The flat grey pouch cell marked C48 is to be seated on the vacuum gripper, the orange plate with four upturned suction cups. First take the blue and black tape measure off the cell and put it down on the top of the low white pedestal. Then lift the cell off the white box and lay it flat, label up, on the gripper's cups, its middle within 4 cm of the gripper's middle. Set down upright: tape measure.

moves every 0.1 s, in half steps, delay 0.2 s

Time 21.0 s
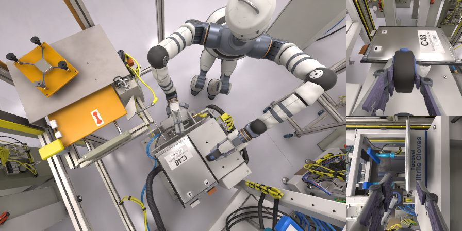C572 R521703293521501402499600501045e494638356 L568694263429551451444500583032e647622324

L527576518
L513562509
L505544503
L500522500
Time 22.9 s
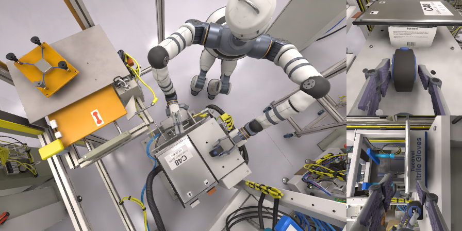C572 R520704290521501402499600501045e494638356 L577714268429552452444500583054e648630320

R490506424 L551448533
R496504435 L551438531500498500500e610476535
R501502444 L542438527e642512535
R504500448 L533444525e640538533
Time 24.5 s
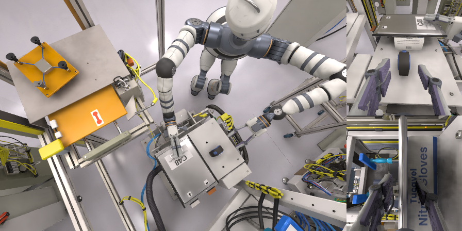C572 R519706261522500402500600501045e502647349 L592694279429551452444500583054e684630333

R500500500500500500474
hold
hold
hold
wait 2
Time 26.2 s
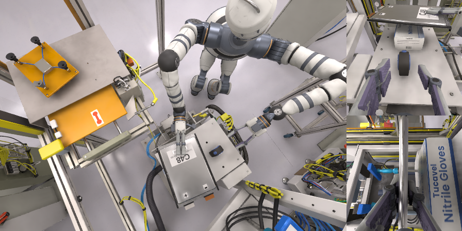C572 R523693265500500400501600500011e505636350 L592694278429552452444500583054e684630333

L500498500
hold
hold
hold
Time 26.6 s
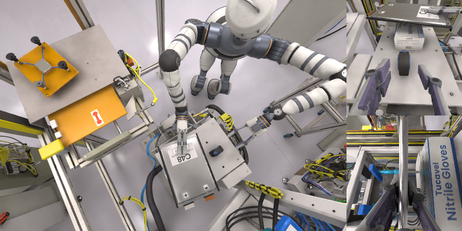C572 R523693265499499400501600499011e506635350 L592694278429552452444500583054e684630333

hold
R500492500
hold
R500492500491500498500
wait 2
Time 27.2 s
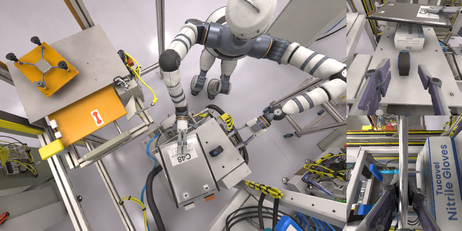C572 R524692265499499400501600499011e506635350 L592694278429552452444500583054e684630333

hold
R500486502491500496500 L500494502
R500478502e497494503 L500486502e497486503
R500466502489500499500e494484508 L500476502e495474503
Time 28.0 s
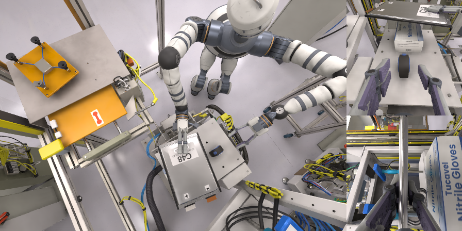C572 R524687265499497400501600497011e505632351 L592690278429551452444500583054e683625334

R500442502e493460514 L500448502e494446510
R500448500e495462512 L500452502e496452507
R500450500e495464512 L502454500e496454507
R500450500e496464509 L502456500e495456505
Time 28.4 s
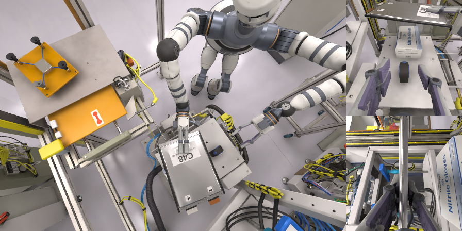C572 R524676265499496400502600496011e504623354 L592679278429551451444501583054e682614335

R500452502e496466509 L502458501e495458505
R500454500e496466509 L500458500e497458505
R502456500e498468507 L499460502e497460503
R502450500e498464507 L499456502e497456503
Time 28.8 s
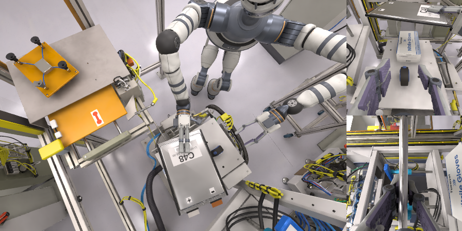C572 R523667265500496400502600496011e504615356 L592670278429551451444501583054e681605337

R502446500e498460509 L500450500e497452505
R500444502e496458509 L502450500e498450507
R500444500491500498500e496458509 L502448500e498450507
R500444500e496460509 L500450502e498452507
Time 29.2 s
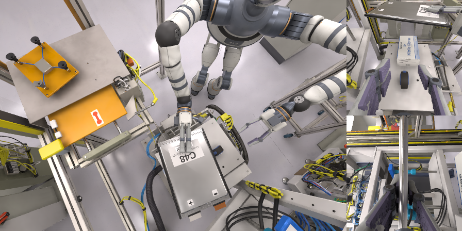C572 R524659265499496400502600496011e504608357 L592662278429551451444501583054e680597337

R500446500e498460509 L500452502e497454505
R500448502e498460507 L500452502e497454505
R502442500e498456509 L500446500e498448507
R502440500e498454509 L500444502e496448507
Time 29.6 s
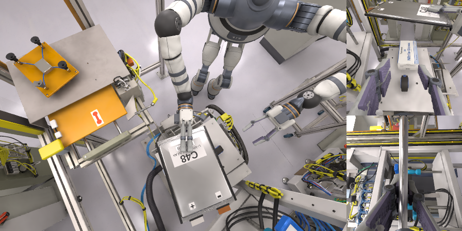C572 R523649265499495400502600495011e504599359 L592652278429551451444501583054e680587339

R500444502491500498500e498458509 L500448502e498450507
R500444502e499460511 L500450502e498452507
R500440500e500456510 L500446500498500500500e498452507
R500444500491502498500e503458512 L500448502e498454507
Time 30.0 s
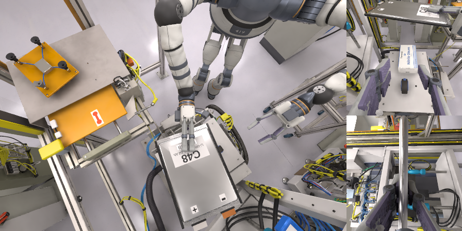C572 R524638265500495400502600495011e504590360 L592641278429551451444501583054e679577340

R500446502e503460512 L500450502e498454507
R500450502e505462513 L500456502e496456509
R502454501e503466514 L502460501e498460507
R502462501e507476513 L502468501e498468507
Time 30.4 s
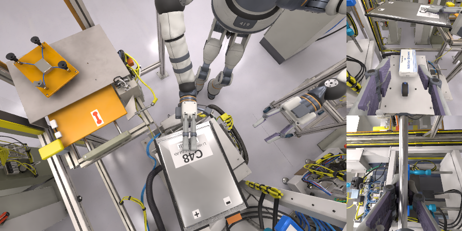C572 R523628265499494400502600494011e506581362 L592631278429550451444501583054e679568341

R502468501e508478515 L500470502e498470507
R500474502493500498500e510484516 L500476502e494478510
R500490502498500499500e512492516 L501490504502500500500e494486508
R500496502e507500513 L500498502502498500500e494496508
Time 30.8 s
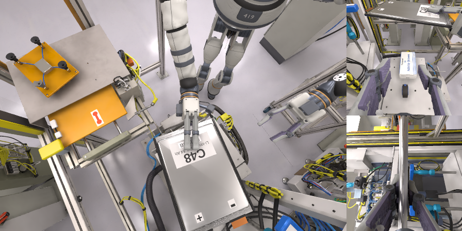C572 R524620265499494400502600494011e507575364 L592624278429550451444501583054e678562343

R500508502e504510507 L503510503504498499500e496504501
R501510504495500497500e497510503 L502508501e498504500
Re497500503 Le499498502
hold
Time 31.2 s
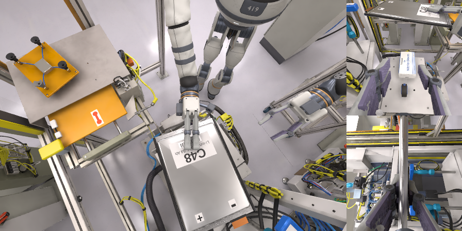C572 R524621265499496400502600496011e510575366 L592624278429552452443500582054e677561343

hold
R468484514491508498500
R435476528491516498500
R407470548491524498500
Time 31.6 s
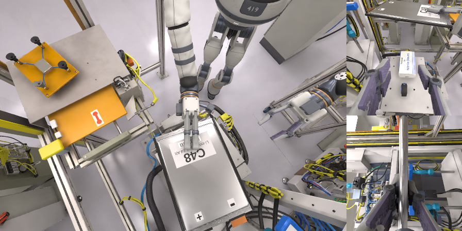C572 R524621265499496400502600496011e509575366 L592624278429552452443500582054e677560343

R405474556491528498500
R405476565491530498500
R406472569491530498500
R411470573491530498500
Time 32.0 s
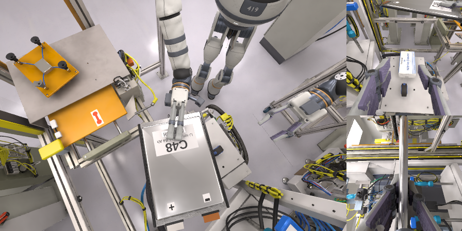C572 R508618273484496401502600496011e502570371 L592624278429552452443500582054e677561343

R416466578491532498500e466468539
R419466582492532500500e469468541
R419466582492532500500e466472545
R419468582492532502500e464482548
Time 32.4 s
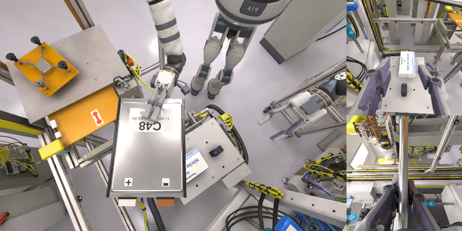C572 R491614288463496407502600495011e494564379 L592623278429552452443500582054e677561343

R420472584492532502500
R422476585492532502500
R421480589494532501500
R421480589494532501500
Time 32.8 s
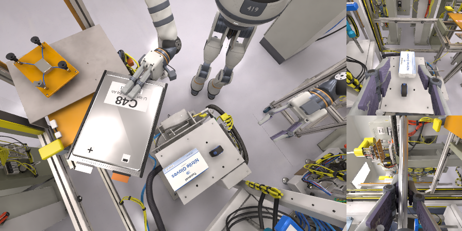C572 R475609305443497418501600495011e487559389 L592623278429551452443500582054e677560344

R419478590495532503500
R418480586495534503500
R416484585495534503500
R414492579493532506500
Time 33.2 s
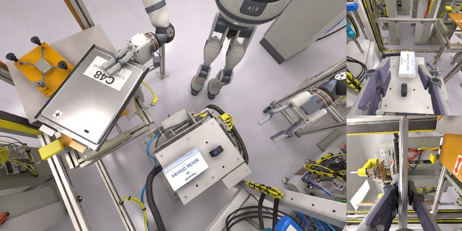C572 R459606322427498432501600496011e481557400 L592623278429552452443500582054e677561344

R411502575495532505500
R408508570497532505500
R406508562497532505500
R402516555495528505500
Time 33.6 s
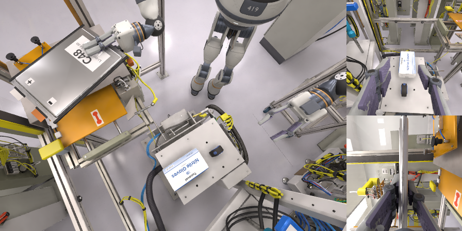C572 R442606338413499450501600496011e476558410 L592623278429552452443500582054e677561344

R401528549495528505500
R407538539497524505500
R417540531497522505500
R436538518497514505500
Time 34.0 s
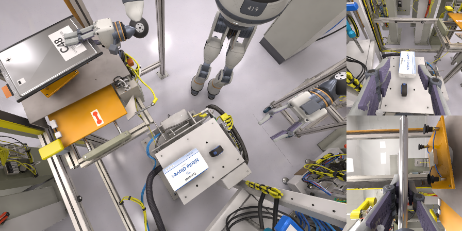C572 R422611349405500470501600497011e474563413 L592623278429552452443500582054e677560344

R457532511498508507500
R482518502498502507500
hold
R504494499
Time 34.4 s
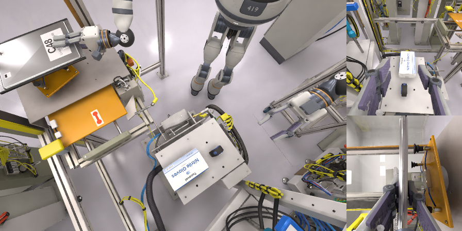C572 R407620354402501483501600497011e473570408 L591623278429552452443500582054e677560344

hold
R500494500498500509500
R500492500499500511500
R502492500499500511500
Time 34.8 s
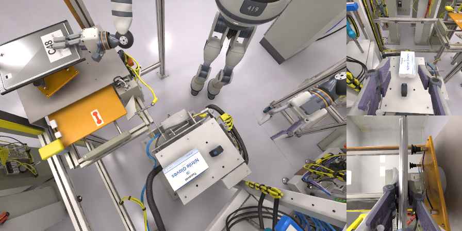C572 R407621354401501483501600497011e473571407 L592623278429552452443500582054e677560344

R502494501498500509500
R502494501498500509500
hold
hold
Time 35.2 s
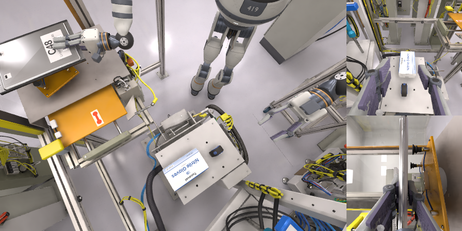C572 R407621354401499483499600498011e474571406 L592623278429552452443500582054e677560344

R497500497
R496508493
R496514491499500504500
R500512492
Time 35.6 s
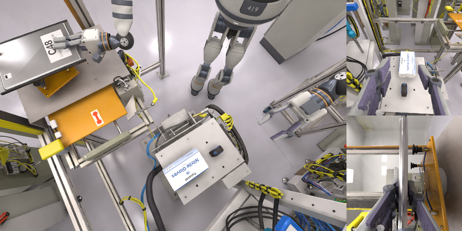C572 R406621353401498483498600499011e474572406 L592623278429552452443500582054e677560344

R499506496500500502500
R500502498500500500500
hold
hold
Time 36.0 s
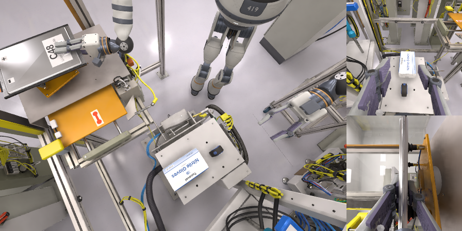C572 R406625352401499483499600500011e475574403 L592623278429552452443500582054e677560344

hold
hold
R500500500502498493524
hold
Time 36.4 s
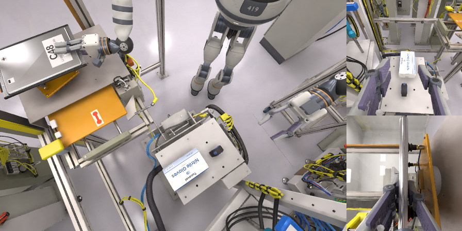C572 R406625352401499483499600500011e475574402 L592623278429552452443500582054e677560344

hold
hold
hold
hold
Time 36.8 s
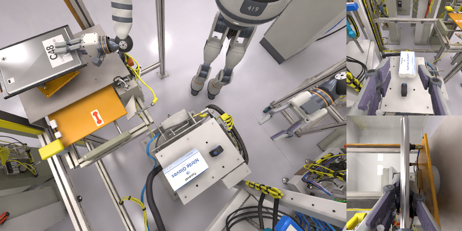C572 R406625352402502483502600501011e474573404 L592623278429552452443500582054e677560344

hold
hold
R506500501
R532500504
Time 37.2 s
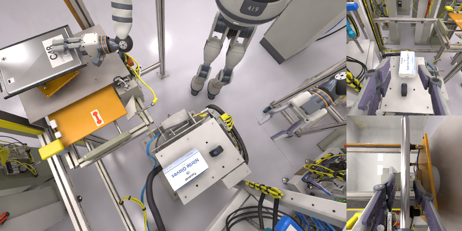C572 R405625352402502483502600501035e474573404 L592623278429552452443500582054e677560344

R562500509
R584498514
R595496516
R593486516
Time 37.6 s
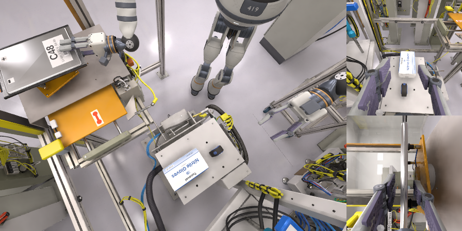C572 R414625353402503482502600501035e474572404 L592623278429552452443500582054e677560343

R586476514
R567472512
R547476507
R524486504
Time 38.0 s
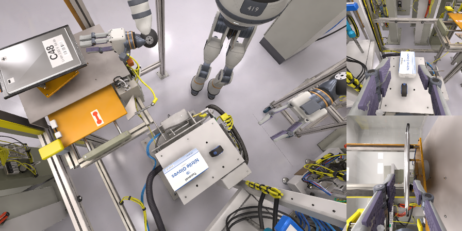C572 R432622356402503482503600501035e475568405 L592623278429551452443500582054e677560344

hold
hold
hold
R500500500
hold
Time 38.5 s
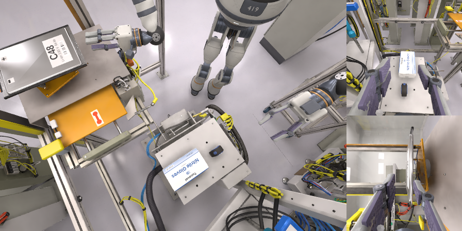C572 R436620357402502482502600501035e475566405 L592623278429552452443500582054e677560344

R500502500
hold
hold
hold
hold
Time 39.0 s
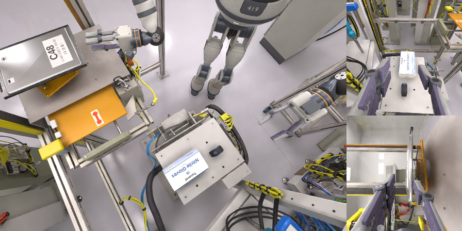C572 R436620357402502483502600501035e475566405 L592623278429552452443500582054e677560344

hold
hold
hold
hold
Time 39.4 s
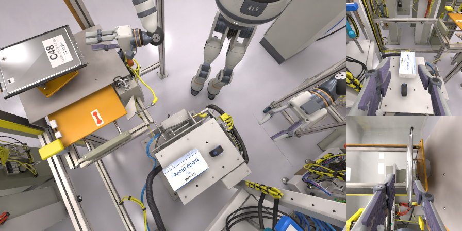C572 R436620357402502482502600501035e475566405 L592623278429551452443500582054e677560344

hold
hold
hold
hold
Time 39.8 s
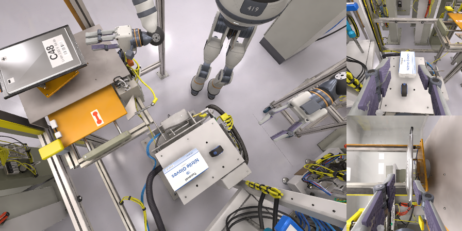C572 R436620357402502482502600501035e475566405 L592623278429551452443500582054e677560344

done
